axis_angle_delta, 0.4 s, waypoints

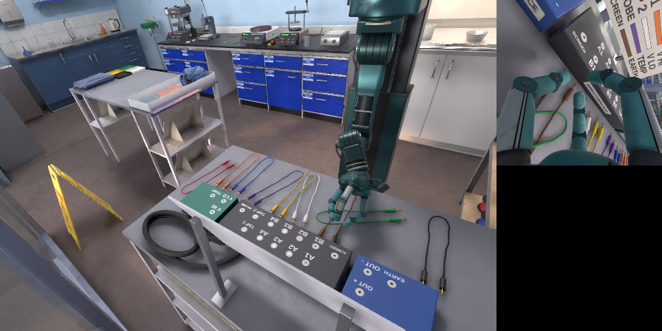R 528 86 900, 86 -4 -50, 21 -88 43, 30, tips 0 -23 153, 20 12 153, -20 12 153. Base. Camera 1043 224 1503, -59 -54 -60, -59 79 -12

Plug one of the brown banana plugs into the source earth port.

position: 1.0 0.0 -1.7; rotation: 0.05 0.82 0.58 0.9; gripper: 2.2; thumb: 0.0 0.4 -0.1; index: -0.6 -0.3 -0.2; middle: 0.6 -0.3 -0.2
base: 0.0 0.0 0.0
